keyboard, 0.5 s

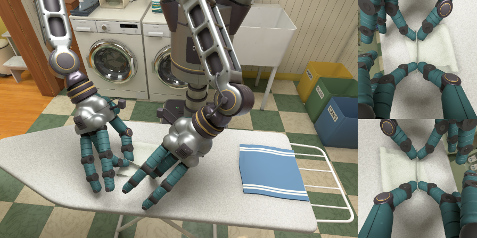R -173 622 446, 45 81 -37, -32 -24 -92, 0, tips 0 -14 232, 37 140 226, 0 12 235, -37 124 232. L -64 621 411, -58 81 -2, 32 25 91, 0, tips 0 14 232, 37 -124 232, 0 -11 235, -37 -124 232. Camera 1534, 1 70 72, 100 -1 0

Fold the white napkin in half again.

R> d2 r3 s2 L> r1 thumb 0 1 1 middle 0 -2 1
